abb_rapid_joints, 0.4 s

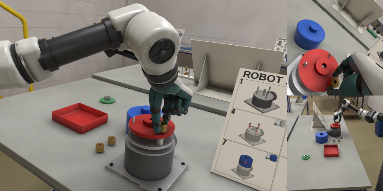R joints 53 55 50 56 -82 -37, 498 -662 151, -1 0 -100, 100 10 -1, 13, tips 15 28 124, 15 67 125, 6 45 63, -10 43 56, -22 42 51. Torso joints 335. Base. Camera 79 -900 387, 77 54 -33, 60 -80 8
MoveAbsJ [53.3,54.6,50.1,55.7,-82.0,-37.1], vmax, fine, tool0;
g_MoveTo 13.2;
Set_thumb [14.5,27.8,124.5];
Set_index [15.0,67.1,125.1];
Set_middle [6.3,45.0,62.7];
Set_ring [-9.9,42.8,55.6];
Set_little [-21.9,42.2,50.8];
Set_torso [335.2];
Set_base [0.0,0.0,0.0];

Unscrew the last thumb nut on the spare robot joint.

MoveAbsJ [53.3,54.7,50.1,55.7,-81.9,-37.1], vmax, fine, tool0;
g_MoveTo 17.4;
Set_thumb [14.5,24.2,124.5];
Set_index [15.0,69.0,125.1];
Set_middle [6.3,44.0,67.7];
Set_ring [-9.9,41.8,59.1];
Set_little [-21.4,40.7,53.3];
Set_base [0.0,-0.1,0.0];
